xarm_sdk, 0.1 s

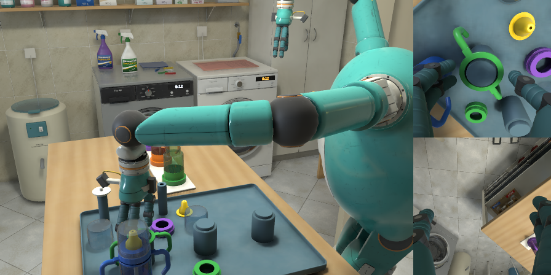R 336 -284 338, 0 0 -100, 0 100 0, 126, tips 0 -75 146, 12 74 147, -12 74 147. L 465 580 82, -1 0 -100, 9 -100 -1, 70, tips 0 44 145, 12 -43 147, -12 -43 147. Base. Camera 87 1192 580, 32 -87 -37, -94 -35 0
right.set_servo_cartesian([336.1, -283.7, 337.7, 180.0, 0.2, 180.0])
right.set_gripper_position(850)
right.move_thumb(0.0, -74.9, 145.6)
right.move_index(11.5, 73.6, 146.7)
right.move_middle(-11.5, 73.6, 146.7)
left.set_servo_cartesian([464.9, 580.0, 81.6, -179.7, 0.6, 4.9])
left.set_gripper_position(469)
left.move_thumb(0.0, 44.1, 145.2)
left.move_index(11.5, -42.5, 146.7)
left.move_middle(-11.5, -42.6, 146.8)
base.move(0.0, 0.0, 0.0)

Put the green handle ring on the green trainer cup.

right.set_servo_cartesian([335.9, -283.7, 337.8, 179.9, 0.2, 180.0])
left.set_servo_cartesian([464.9, 580.0, 75.6, -179.7, 0.6, 4.9])
left.set_gripper_position(471)
left.move_index(11.5, -42.9, 146.7)
left.move_middle(-11.5, -43.0, 146.8)
base.move(0.1, -0.2, 0.0)
